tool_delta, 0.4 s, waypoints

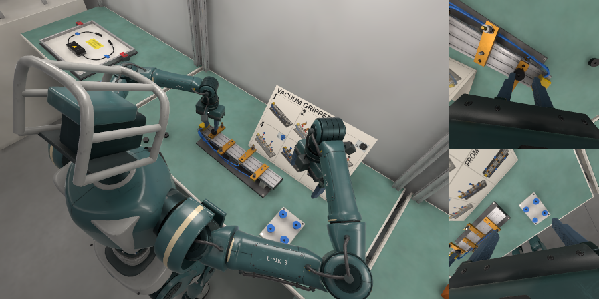R 241 647 387, 0 100 0, 33 0 -94, 110. L -53 801 731, 0 100 0, -90 0 44, 36. Base. Camera 923, 0 80 60, 100 0 0

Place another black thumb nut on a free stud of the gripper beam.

R500500500 L511583494500501419510 B500500500
